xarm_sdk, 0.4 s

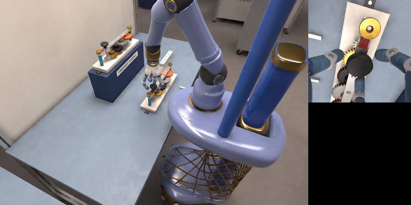R 364 -38 131, -1 -1 -100, 98 -22 0, 54, tips 0 -36 146, 30 17 146, -30 17 146. Base. Camera -8 682 822, 32 -62 -71, -89 -45 0
arm.set_servo_cartesian([364.1, -38.4, 130.9, -179.8, 0.4, 77.3])
arm.set_gripper_position(326)
arm.move_thumb(0.0, -35.7, 146.3)
arm.move_index(30.5, 17.5, 146.2)
arm.move_middle(-30.2, 17.5, 146.2)
base.move(0.0, 0.0, 0.0)

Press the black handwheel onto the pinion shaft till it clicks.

arm.set_servo_cartesian([358.6, -37.5, 185.7, -179.8, 0.4, 77.3])
arm.set_gripper_position(416)
arm.move_thumb(0.0, -42.5, 146.3)
arm.move_index(37.2, 21.3, 146.2)
arm.move_middle(-36.9, 21.3, 146.2)
base.move(0.0, -0.1, 0.0)
